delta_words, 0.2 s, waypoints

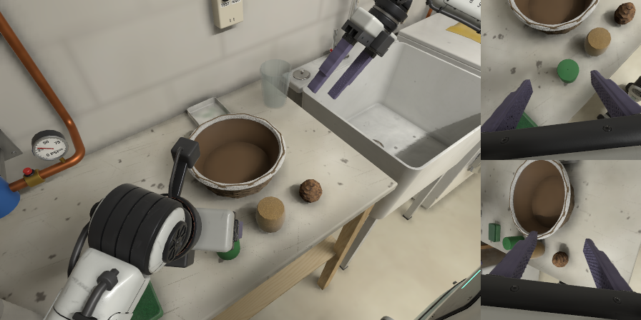R 172 414 554, -56 81 -19, 68 58 45, 79. L -85 445 229, 5 89 45, 99 0 -10, 99. Camera 632, -4 76 64, 100 6 0

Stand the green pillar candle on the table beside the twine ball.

done
